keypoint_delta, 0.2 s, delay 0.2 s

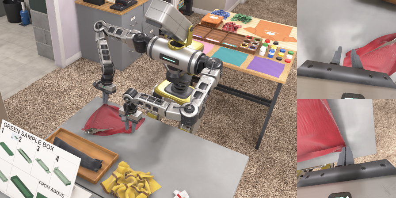R -206 1110 1462, -9 99 -14, -86 0 52, 2. L -42 1062 1174, 1 100 0, -86 0 51, 28. Base. Camera 1952, 3 59 80, 100 -5 0

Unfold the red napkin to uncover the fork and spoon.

R500500500497500502504500498 L498501513504500497496500502 B500500500
